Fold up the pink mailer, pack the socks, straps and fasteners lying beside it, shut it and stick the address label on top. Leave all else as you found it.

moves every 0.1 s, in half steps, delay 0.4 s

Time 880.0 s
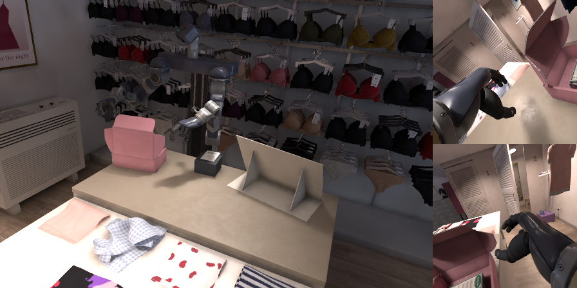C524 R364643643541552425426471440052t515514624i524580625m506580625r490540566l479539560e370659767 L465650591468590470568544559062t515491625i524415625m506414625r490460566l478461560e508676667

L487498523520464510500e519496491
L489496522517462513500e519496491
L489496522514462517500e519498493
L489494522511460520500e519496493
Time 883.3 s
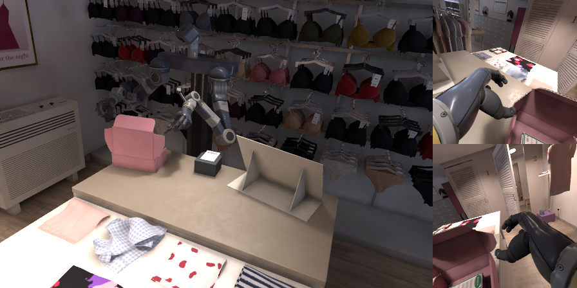C524 R364643643541552425426471440052t515514624i524580625m506580625r490540566l479539560e370659767 L455641612437562452451516586062t515491625i524415625m506414625r490460566l478461560e527672662

R511514428515494498500t500505500i500498500m500498500e460468425 L484522478t500496500m500505500r501500500l500499500
R518522449t500503500i500498500e489494447 L482520482t500496500i500505500m500505500l500500501
R520526462t500503500i500498500m500499500 L479518485i500501500m500500501r500500501l500501501
R523526467t501510498i500494499m500494499r500500498l500500498 L479516485t500492499i500503500m500503500r500500499l500500499
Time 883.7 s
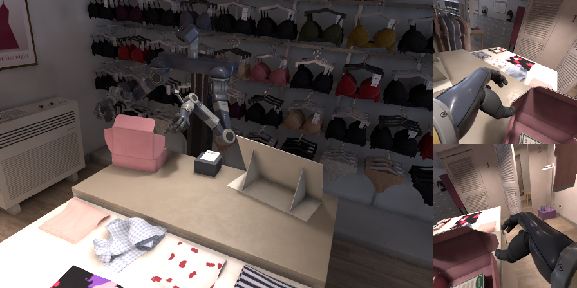C524 R364644634544559432427478435052t515514624i524580625m506580625r490540566l479539560e360654756 L452644609437562453452516586057t515489625i524418625m506417625r490460566l479461560e527672662

R521526467t500504500i500495500m500496500r501500500l499500500 L478516483499502502500t500499500r499500500l501500500
R516526467m500496500r500500501l500500501 L480518483t500495499i500503500m500504499
R510518480t500505500i500497500m500498500r500501500l501500500 L488512490t501487497i499508499m500508498r500500498l500500498
Rt500499500i500499500m500499500r499500500l501500500 Lt500499500i500501500m500501500r500500501l499500500
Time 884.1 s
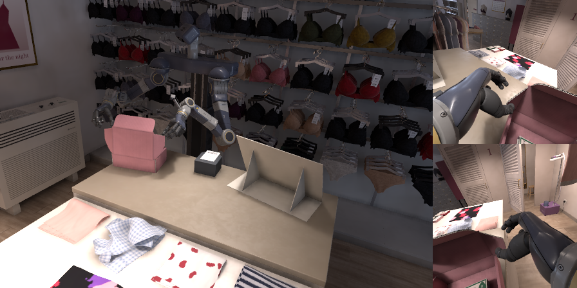C524 R367648621546563437429483431046t515517624i523578626m506578625r490540566l479539560e356651744 L447649604437562453452516586045t515483624i523423625m506423625r490460566l479461560e526672662

Lt500494500i500504500m500503500r500500499l500500499
Ri500501500 Lt499507502i501498501m500498502r500500501l501500501
L501500502m500499501r500500501l501500501
Rt500504500i500495500m500496500r501500500 Lt500498500i500505500m500504500
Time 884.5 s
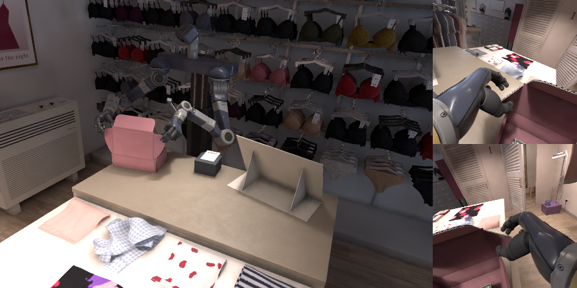C524 R371654614546563437429483432035t515523624i523572625m506573625r490540566l479539560e358654738 L443653601436561454453516587033t515475623i523428625m506428624r490460565l479461559e525672661

Ri500495500 Lt500495500m500506500
Rt500504500i500495500m500496500 Li500506500
Rt500504500i500495500m500496500 Lt500496500i500505500m500505500
Ri500495500 Lt500496500i500505500m500506500
